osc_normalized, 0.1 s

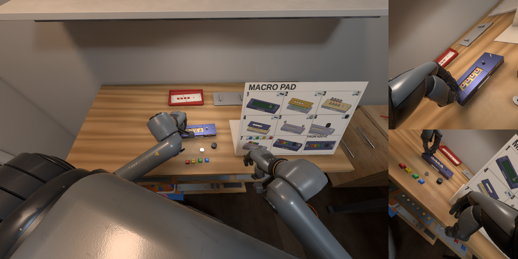R 370 -100 53, -5 -3 -100, 85 52 -5, 31, tips 17 23 123, 26 71 125, 6 71 125, -13 40 67. L 442 216 42, 8 -3 -100, -97 -22 -7, 7, tips 17 -36 123, 25 -58 125, 6 -61 124, -13 -41 59. Head 22 56. Camera 116 27 596, 52 21 -83, 37 -93 0

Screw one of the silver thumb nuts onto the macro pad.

[0.000, 0.000, 0.000, 0.000, 0.000, 0.000, 0.35, 0.000, 0.000, 0.000, 0.000, 0.000, 0.000, 0.000, 0.000, 0.000, 0.000, 0.000, 0.000, -0.002, 0.002, -0.001, 0.012, -0.009, -0.170, 1.00, 0.000, 0.000, 0.000, 0.000, 0.000, 0.000, 0.000, 0.000, 0.000, 0.000, 0.000, 0.000, 0.000, 0.000]
